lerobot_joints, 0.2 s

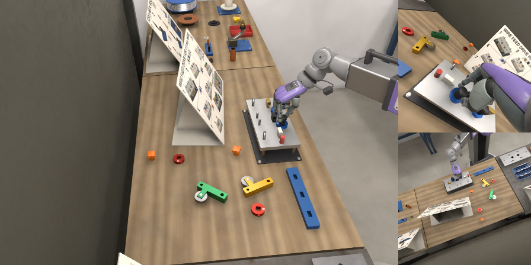R joints 68 85 102 34 -69 -68, 384 -537 112, 1 0 -100, 99 -13 1, 0, tips 4 33 122, 26 61 123, 6 34 81, -8 30 75, -18 32 65. Torso joints 708. Base. Camera 815 267 834, -12 -74 -67, -98 21 -5
{"j1.pos": 67.7, "j2.pos": 85.5, "j3.pos": 101.5, "j4.pos": 34.4, "j5.pos": -68.6, "j6.pos": -68.3, "grip.pos": 0, "thumb_x.pos": 3.5, "thumb_y.pos": 32.9, "thumb_z.pos": 121.9, "index_x.pos": 25.9, "index_y.pos": 60.9, "index_z.pos": 122.6, "middle_x.pos": 6.0, "middle_y.pos": 34.1, "middle_z.pos": 80.8, "ring_x.pos": -8.4, "ring_y.pos": 30.0, "ring_z.pos": 74.6, "little_x.pos": -17.6, "little_y.pos": 31.5, "little_z.pos": 64.7, "t1.pos": 707.8, "forward.pos": 0.0, "left.pos": 0.0, "turn_left.pos": 0.0}

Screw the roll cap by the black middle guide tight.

{"j1.pos": 67.7, "j2.pos": 85.5, "j3.pos": 101.5, "j4.pos": 34.4, "j5.pos": -68.6, "j6.pos": -68.2, "grip.pos": 0, "thumb_x.pos": 15.5, "thumb_y.pos": 41.9, "thumb_z.pos": 117.9, "index_x.pos": 18.9, "index_y.pos": 52.9, "index_z.pos": 119.6, "middle_x.pos": 5.9, "middle_y.pos": 34.0, "middle_z.pos": 80.8, "ring_x.pos": -8.5, "ring_y.pos": 30.0, "ring_z.pos": 74.6, "little_x.pos": -17.5, "little_y.pos": 31.6, "little_z.pos": 64.5, "t1.pos": 707.8, "forward.pos": 0.0, "left.pos": 0.0, "turn_left.pos": 0.0}
